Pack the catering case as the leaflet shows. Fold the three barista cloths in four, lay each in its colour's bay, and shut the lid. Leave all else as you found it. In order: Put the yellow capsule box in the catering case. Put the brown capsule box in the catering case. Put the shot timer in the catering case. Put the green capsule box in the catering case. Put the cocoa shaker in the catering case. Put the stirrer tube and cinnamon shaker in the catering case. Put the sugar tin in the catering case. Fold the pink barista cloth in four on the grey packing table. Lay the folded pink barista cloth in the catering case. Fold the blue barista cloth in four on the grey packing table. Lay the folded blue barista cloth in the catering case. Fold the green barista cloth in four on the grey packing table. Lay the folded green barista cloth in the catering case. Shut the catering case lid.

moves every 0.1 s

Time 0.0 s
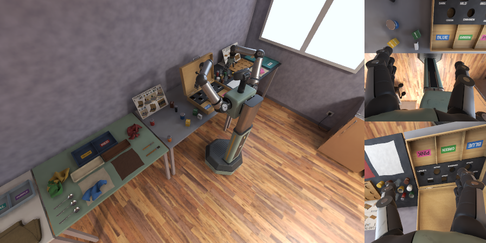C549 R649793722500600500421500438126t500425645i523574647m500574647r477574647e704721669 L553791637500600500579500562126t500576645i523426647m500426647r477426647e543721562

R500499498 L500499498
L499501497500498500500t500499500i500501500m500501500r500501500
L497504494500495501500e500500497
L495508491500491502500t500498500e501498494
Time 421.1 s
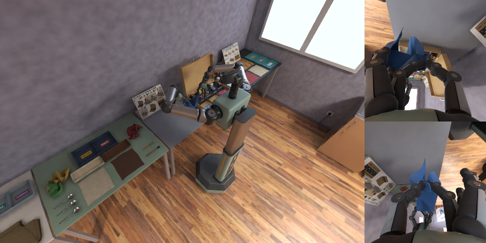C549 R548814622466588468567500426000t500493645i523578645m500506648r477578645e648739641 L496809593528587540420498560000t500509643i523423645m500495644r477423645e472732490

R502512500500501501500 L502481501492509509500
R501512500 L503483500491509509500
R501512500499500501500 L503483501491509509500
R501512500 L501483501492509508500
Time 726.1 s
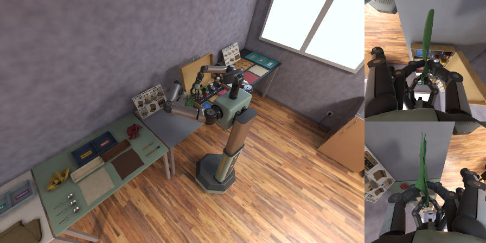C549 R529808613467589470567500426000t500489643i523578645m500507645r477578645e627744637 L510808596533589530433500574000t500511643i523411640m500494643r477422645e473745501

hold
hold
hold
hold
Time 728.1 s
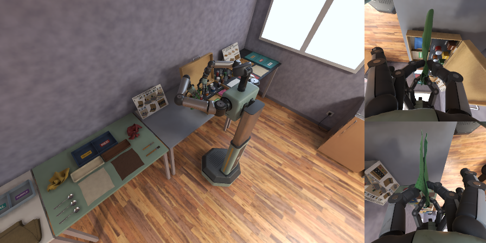C549 R552808638467589469568500427000t500489643i523578645m500507645r477578645e648744661 L534809620533589531432500573000t500511643i523411640m500494643r477422645e496745523

B507436503
B508433503
B508431503
B508430503
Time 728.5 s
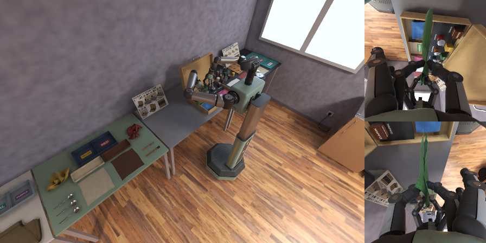C549 R571808659468589469569500427000t500489643i523578645m500507645r477578645e667744682 L553809641532589531431500573000t500511643i523411640m500494643r477422645e515745543

B508431503
B508432503
B507435503
B507436503
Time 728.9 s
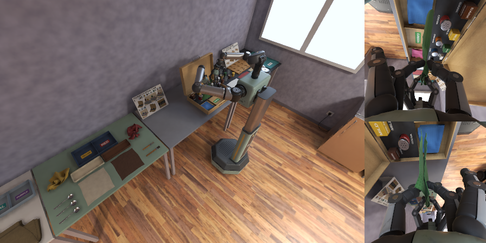C549 R591808681468589469569500428000t500489643i523578645m500507645r477578645e686744705 L572809663532589531431500572000t500511643i523411640m500494643r477422645e536745565

B507441503
B507445502
B506451502
B505456502
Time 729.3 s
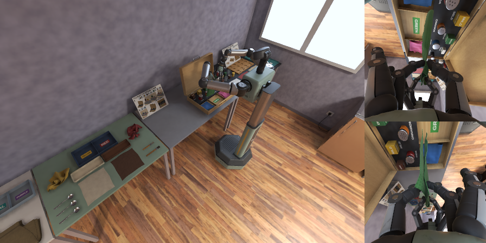C549 R606808698468589468570500428000t500489643i523578645m500507645r477578645e701744723 L587809680532589531430500572000t500511643i523411640m500494643r477422645e552745582

B504464502
B503471501
B502477501
B502485501
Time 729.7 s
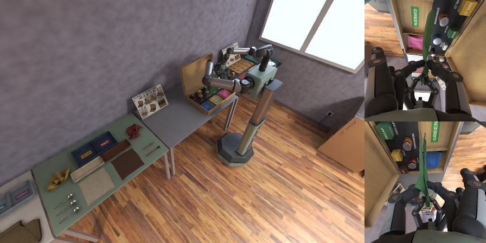C549 R613808706468589468570500429000t500489643i523578645m500507645r477578645e710744733 L595808688532589532430500571000t500511643i523411640m500494643r477422645e561745591

hold
hold
hold
hold
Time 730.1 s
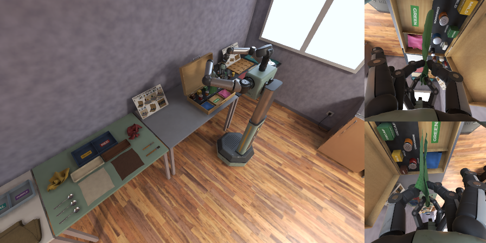C549 R613808706468589468570500429000t500489643i523578645m500507645r477578645e710744735 L595809688532589532430500571000t500511643i523411640m500494643r477422645e562745592

hold
L502499500500500500500
L502499500
hold
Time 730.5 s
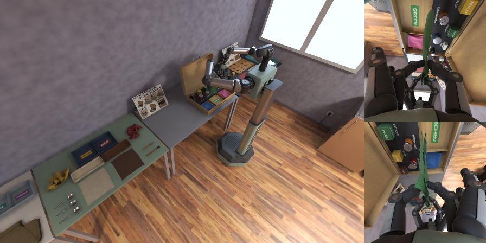C549 R614808707468589468570500429000t500489643i523578645m500507645r477578645e710744735 L595808689532589532430500571000t500511643i523411640m500494643r477422645e562745592

hold
hold
hold
L501499499
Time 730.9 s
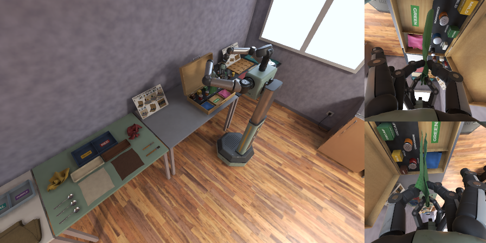C549 R613808707468589468570500429000t500489643i523578645m500507645r477578645e710744735 L595809688532589532430500571000t500511643i523411640m500494643r477422645e562745592

Lt500484492
hold
hold
hold
R501499499
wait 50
R502506499 L502505499
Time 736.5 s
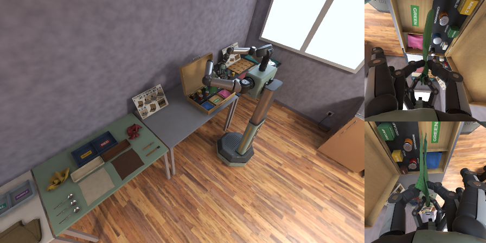C549 R613809707468589468570500429000t500489643i523578645m500507645r477578645e710744735 L595809689532589532430500571000t500511643i523411640m500494643r477422645e562745592

R502513500 L502513500
R503520501 L502520500
R504524502 L502524500
R505526501 L503526501
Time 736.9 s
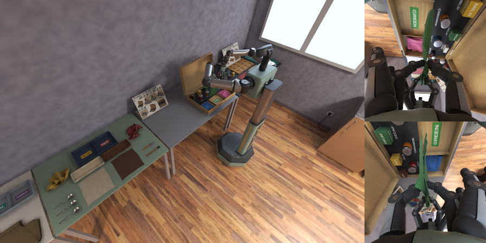C549 R614818707468589468570500429000t500489643i523578645m500507645r477578645e711749735 L596818689532589532430500571000t500511643i523411640m500494643r477422645e562750593

R505524501 L503523501
R504521500 L504520500
R503518500 L504517499
R503515500 L503515499
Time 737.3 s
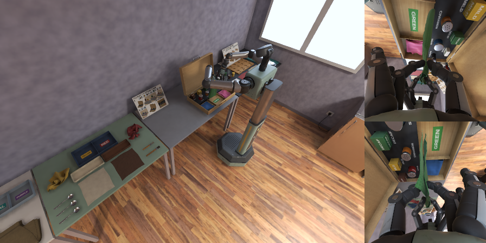C549 R615828708468589468570500429000t500489643i523578645m500507645r477578645e712754735 L597827690532589532430500571000t500511643i523411640m500494643r477422645e563755594

R503514499 L502514498
R503512498 L502512497
R503510498 L502510496
R503508497 L504508495
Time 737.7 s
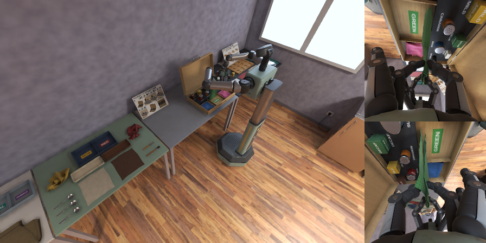C549 R616833707468589468570500429000t500489643i523578645m500507645r477578645e712757735 L598833689532589532430500571000t500511643i523411640m500494643r477422645e563758593

R504506495 L505507494
R507504493 L506506492
R509504491 L507505491
R510504490500501501500 L508504490
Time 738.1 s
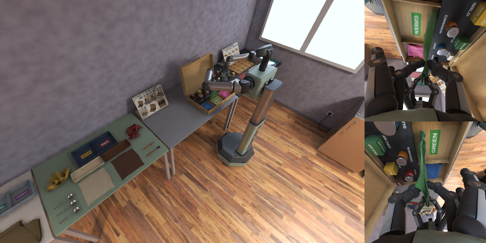C549 R619835704468589468570500429000t500489643i523578645m500507645r477578645e714759735 L600836686532589532430500571000t500511643i523411640m500494643r477422645e563760591

R510504490 L509504489500501500500
R510504491 L509504490
R510506491 L508505490
R509508491 L507507491
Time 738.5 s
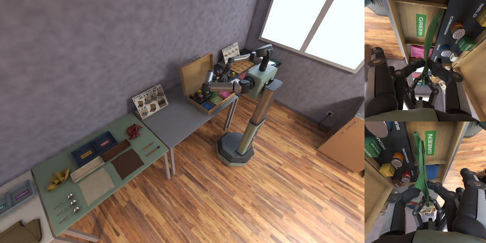C549 R622838700467589469570500428000t500489643i523578645m500507645r477578645e718761736 L604838682532589532430500572000t500511643i523411640m500494643r477422645e562761589

R508509492500501499500 L506510491
R508510491 L506511492500501500500
R509512491500501500500 L506512492
R509512491 L506512492500501500500
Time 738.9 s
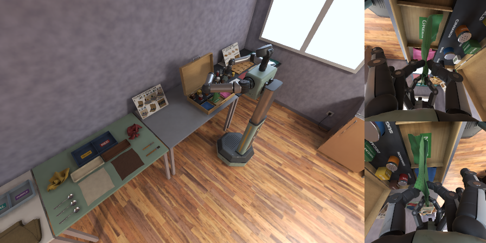C549 R625843697467589469569500427000t500489643i523578645m500507645r477578645e720764735 L607843679533589531431500573000t500511643i523411640m500494643r477422645e562764587

R508512491 L506512492e500503498
R509514490e502505499 L507513491
R509515489500501500500 L507514490
R510515489 L508516489
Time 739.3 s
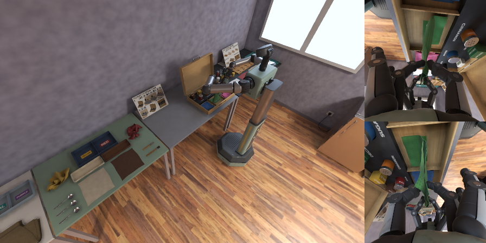C549 R629850692467589469568500427000t500489643i523578645m500507645r477578645e722767735 L610850675533589531432500573000t500511643i523411640m500494643r477422645e563766585

R511515489 L509516490500501500500
R510515491 L510515490
R510516493 L511514491
R509514493 L510514491
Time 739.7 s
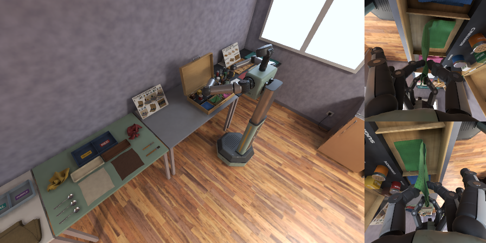C549 R633857689467589469568500427000t500489643i523578645m500507645r477578645e724771734 L614857672533589531432500574000t500511643i523411640m500494643r477422645e563770584

R508513492 L509513491
R507511492 L507512491
R507511491 L506512490
R507511492 L506512491
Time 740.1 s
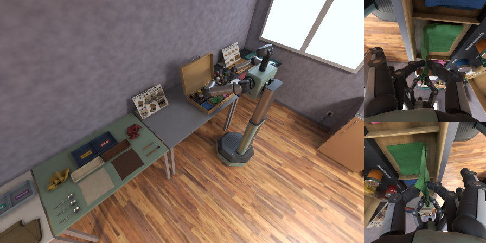C549 R636862686467589469568500427000t500489643i523578645m500507645r477578645e726775733 L617862668533589531432500573000t500511643i523411640m500494643r477422645e564774582

R507511493 L507512492
R507510495 L506510493
R506509496501501500500 L505508494
R504506497 L503505496
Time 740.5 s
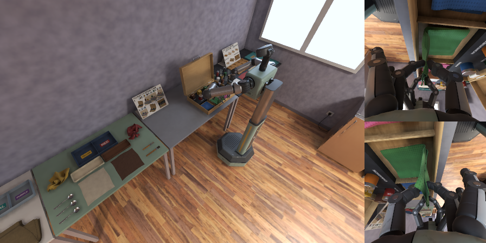C549 R638867683467589470567500426000t500489643i523578645m500507645r477578645e727777733 L619867666533589531432500574000t500511643i523411640m500494643r477422645e565777580

R503503497500500500500 L502503497
hold
R501500500
hold
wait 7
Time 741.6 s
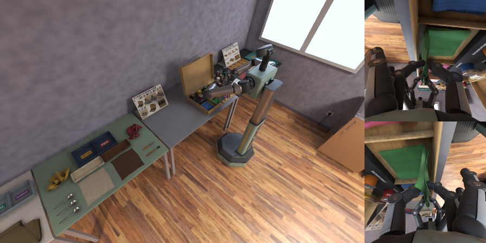C549 R638867683467589470568500426000t500489643i523578645m500507645r477578645e727778732 L619868665533589531432500574000t500511643i523411640m500494643r477422645e565777580

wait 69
R500502501 L499502500500500499500
R498505502499500499500 L498505501499500498500
R496508503497500498500 L496508504498500498500
R495510504497500497500 L494510506497500498500
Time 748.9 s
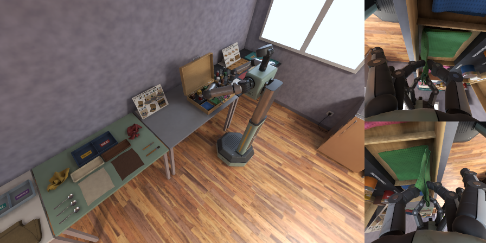C549 R637870684468589468567498426000t500489643i523578645m500507645r477578645e726779732 L618870666535589529432502574000t500511643i523411640m500494643r477422645e565778581

R494510506497501497500 L494510506496501497500
R494510506496501497500 L494510506496501497500
R494509506496500497500 L494509506497500497500
R494509506497500497500 L494508506497500497500
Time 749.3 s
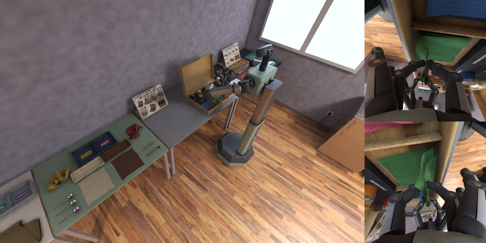C549 R634874687472589463567490426000t500490643i523578645m500507645r477578645e721781731 L615875669540589524433510574000t500511643i523411640m500494643r477422645e567780587

R493508506497500497500 L493508507497500498500
R493509508497500497500 L491508508497500498500
R493509509497500498500 L491507508497500497500
R493508509497500498500 L492506509497500497500
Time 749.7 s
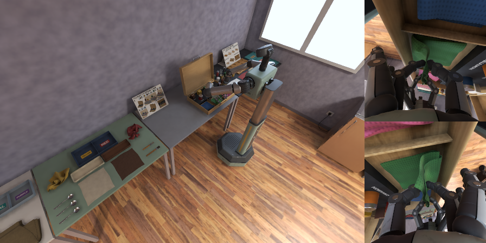C549 R631879690476588459566484427000t500490643i523578645m500507645r477578645e715782729 L612878673544588520434516573000t500511643i523411640m500494643r477422645e569781593

R493507509497500497500 L492507508497500498500
R493506509497500497500 L493507508496500498500
R493505508498500497500 L493506508497500498500
R494505508498500498500 L493505508497500498500
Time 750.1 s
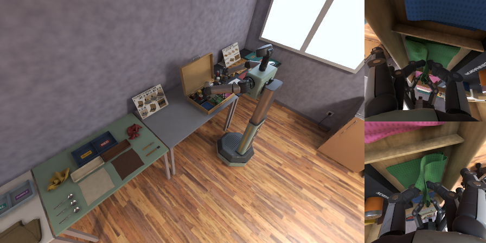C549 R627882694480587455565478428000t500490643i523578645m500507645r477578645e708783726 L608882677547587516435522572000t500511643i523411640m500494643r477422645e571782600

R494505508498500498500 L493505508498500498500
R494505508 L493505509499500499500
R493505508499500499500 L493505507499500499500
R494504508499500499500 L494505507499500499500
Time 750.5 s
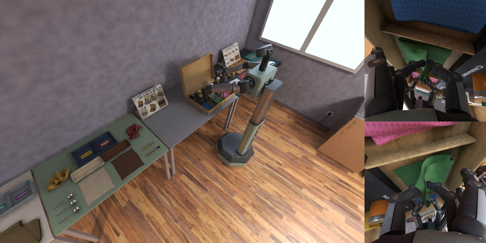C549 R624885698482586453565474428000t500490643i523578645m500507645r477578645e701783724 L605884680550586513436526572000t500511643i523411640m500494643r477422645e575783607

R494503508499500499500 L494505507
R493503507499500499500 L493504507499500500500
R494503506 L494503506498500499500
R496502505 L496502505
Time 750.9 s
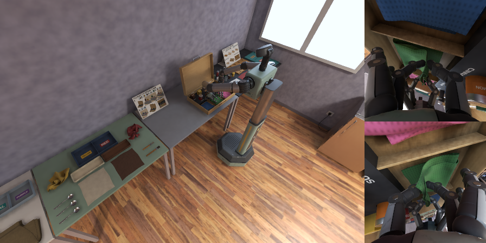C549 R621886701483586451565472429000t500490643i523578645m500507645r477578645e695784720 L602887684551585511436529571000t500511643i523411640m500494643r477422645e579783613

R498501503500500499500 L498501503
R499500502 L499500501
R500499500500500500500
hold
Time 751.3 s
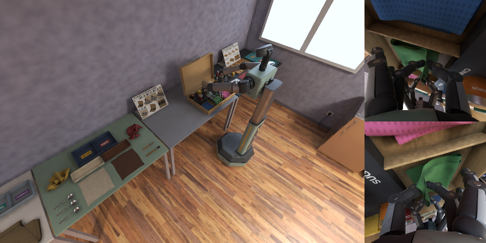C549 R619887703484586451564471429000t500490643i523578645m500507645r477578645e692783719 L601887685551585511436529571000t500511643i523411640m500494643r477422645e580783615

R501499499
hold
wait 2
R502499498 L501499498
hold
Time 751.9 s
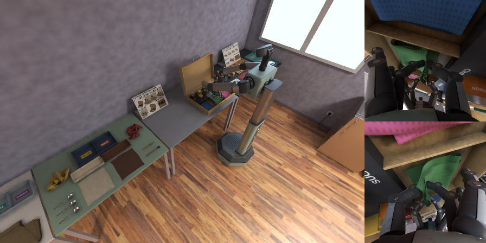C549 R620887702484586451564471429000t500490643i523578645m500507645r477578645e692784719 L601887685551585511436529571000t500511643i523411640m500494643r477422645e580783615

hold
hold
L501499498
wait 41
R502498499
R502498499501500501500t500515493m500477487 L501499499501500501500m500523487
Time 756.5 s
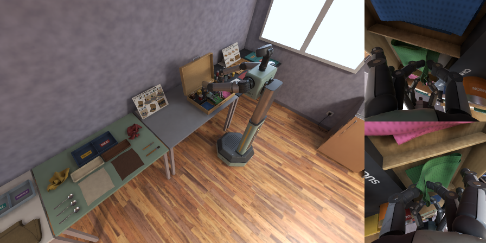C549 R620887702484586451564471429000t500490643i523578645m500507645r477578645e693784719 L601887685551585511436529571000t500511643i523411640m500494643r477422645e580783615

R501498499502500502500t500511495i500506497m500483491r500506497 L501498499502500502500t500489495i500496497m500516492r500493497
R501498499502500502500t500502499i500514492m500496498r500517490 L501497498503500502500t500498499i500492494m500503499r500486493
R501497500503500503500t500493501i500519489m500508501r500518489 L500496499503499502500t500508502m500489503r500482489
R501496501503500503500t500495502m500506502 L500495499503500502500t500506502i500487489m500491503
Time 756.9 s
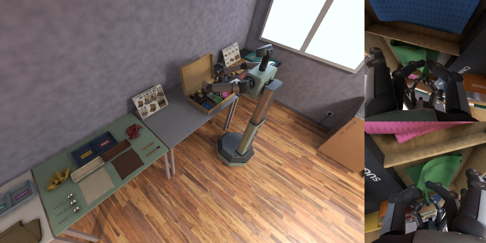C549 R620886703481587454565476428002t500489643i523589639m500508645r477590639e696783721 L601887685548586515435524572002t500512643i523408638m500493644r477411639e577783611

R501495500503500502500t500491502i500511492m500511502r500512491 L500495500503500503500t500510502m500487503r500487491
R500494500503500502500t500496501i500508494m500505501r500509493 L501494501503500503500t500504501m500495501r500492494
R498492501503500503500t500495500m500506500 L499491502503500503500t500505500i500493494m500495500
R497489502503500503500t500499500m500501500 L498487504503500503500t500502500i500494494m500499500r500497498
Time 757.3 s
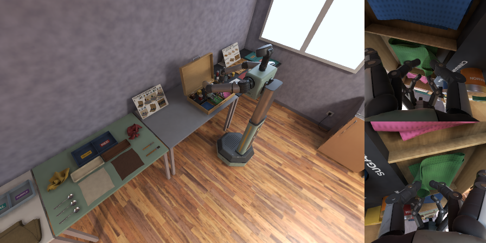C549 R619884703478588458566482427017t500482645i523601630m500516647r477602629e700782723 L600884686544588518434518573019t500519645i523401633m500482647r477399631e575782608

R497485504503500503500t500496500m500504500 L497485504503500503500t500505500i500496496m500496500
R498482504503500503500t500498500m500501500 L496484503503500502500t500502500m500498500
R499481503503500503500t500495500m500505500 L496482502504500502500t500505500i500497497m500495500
R500481503503500503500t500498500m500501500 L497480500504500503500t500501500m500498500
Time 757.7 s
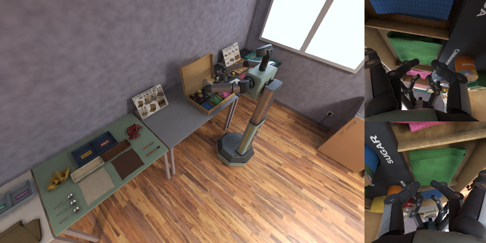C549 R617877705474589462567488426023t500479645i523602629m500519647r477603629e704779726 L598877687541588523433512574026t500523645i523401632m500479647r477397629e572778604

R503479502503500503500t500496500m500504500 L498480497503500503500t500504500i500496496m500495500
R506477503503500502500t500498500m500501500e512486509 L497479495502500502500t500502500m500498500
R510475505502500502500t500495500m500505500 L495475493502500502500t500504500i500496496m500496500
R513474506502500502500t500499500m500501500 L494472490502500502500t500502500i500496496m500499500e490484485
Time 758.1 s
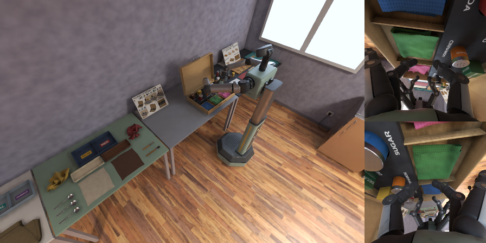C549 R619868707470589466567494426029t500476645i523602629m500522647r477603629e710774731 L596868686537589526433506574033t500526645i523401632m500475647r477397629e568774598

R516472506502500502500t500496500m500504500 L493471487502500502500t500503500i500496496m500497500e489482483
R517471505502500502500t500499500m500501500 L493470486503500502500m500499500
R517474505502500502500t500496500m500504500 L494472486t500502500m500498500
R515478504502500502500 L495475488502500501500
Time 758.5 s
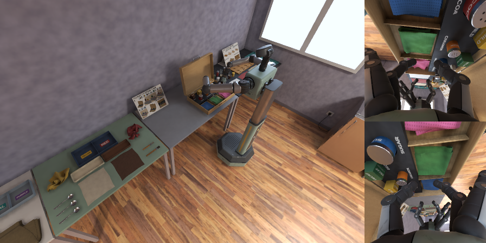C549 R626856710467589469567499426035t500473645i523602629m500525647r477603629e721768735 L593855680534589530433502574037t500528645i523401632m500473647r477397629e563767588

R511483503 L497483491t500501500
R508488502 L499489493
R504493501 L499494496500501501500
hold
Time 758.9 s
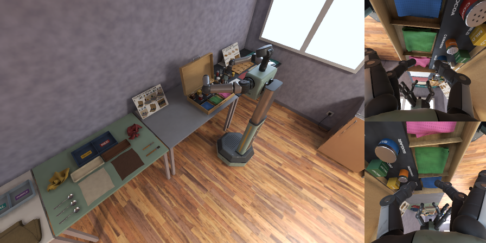C549 R630850712466589470567500425039t500471645i523602629m500528647r477603629e726765736 L592850677533589531433500574039t500529645i523401632m500473647r477397629e562764584

L501499499500500500500
hold
hold
B506506500
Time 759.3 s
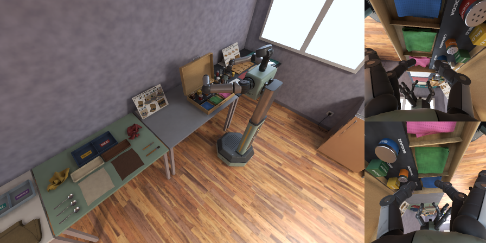C549 R629850712466589470567500426040t500471645i523602629m500528647r477603629e726765736 L592850677533589530433500574039t500529645i523401632m500473647r477397629e562764584

B517517500
R498501500501500500500 B528528499
L493503499 B534535500
B536537500
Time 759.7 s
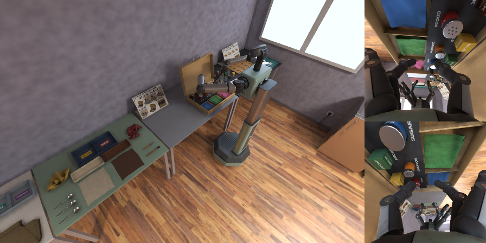C549 R612851713466589470567500426040t500471645i523602629m500528647r477603629e710765736 L573850678533589530433500574039t500529645i523401632m500473647r477397629e547764585

B533534500
R505497498 B526526500
B515514500
hold
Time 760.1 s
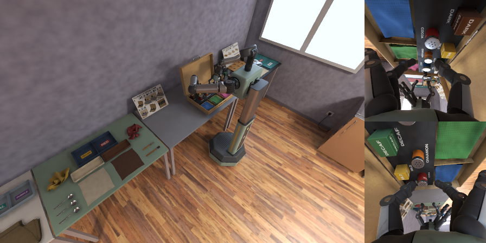C549 R597851713467590470567500425040t500471645i523602629m500528647r477603629e695765737 L559850679534589531433500574039t500529645i523401632m500473647r477397629e530764585

hold
hold
hold
hold
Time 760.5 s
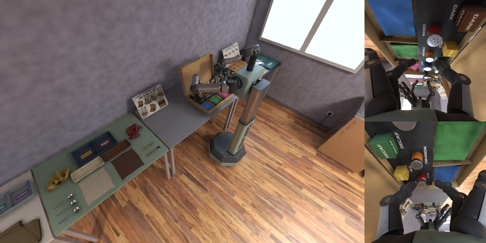C549 R600850713466589470567501425040t500471645i523602629m500528647r477603629e695765737 L562850679533589530433500574039t500529645i523401632m500473647r477397629e531764585

hold
hold
hold
hold
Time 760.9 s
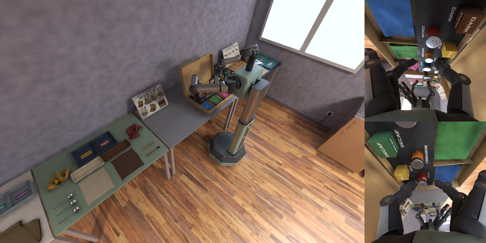C549 R599851713466589470567500425040t500471645i523602629m500528647r477603629e695765737 L561850679534589530433500574039t500529645i523401632m500473647r477397629e531764585

hold
Rt500498500i500499500m500502500r500499501
Rt500488503i500493505m500512503r500493506
Rt500471504i500484511m500526503r500485511
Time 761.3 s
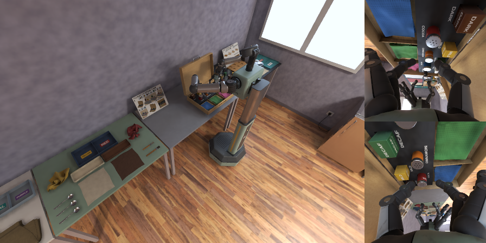C549 R599851713466589470567500425050t500466646i523599632m500534648r477600632e695765737 L561850679534589530433500574039t500529645i523401632m500473647r477397629e531764586

Rt500459501i500477515m500539501r500477515
Rt500462497i500478513m500532498r500480512
Rt500475496m500521497r500484508
Rt500487496m500511497
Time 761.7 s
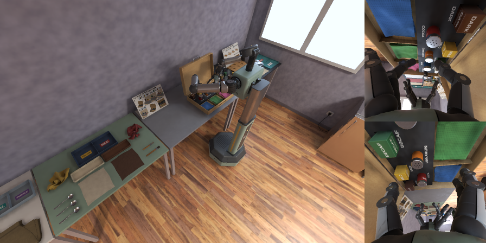C549 R599850713466589470567500425124t500428646i523576646m500569648r477577646e695765737 L561850679534589530433500574039t500529645i523401632m500473647r477397629e531764585

hold
hold
R500492500502500500500t500499499i500499500r500499500 L498498494
R499484501503500500500t500504502i500497501m500498501r500497501 L496496488499500501500
